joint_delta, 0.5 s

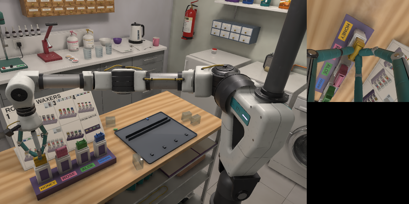R joints 82 19 -67 35 -112 95 -108, 733 -188 166, 0 -1 -100, 52 -86 1, 8, tips 0 -15 199, 6 5 198, -6 5 198. Torso joints 443. Base. Camera 395 517 811, -13 -86 -49, -99 11 6

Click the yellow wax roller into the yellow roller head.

R500500500500500500500516t500499501i510503502m489503502 B500500500
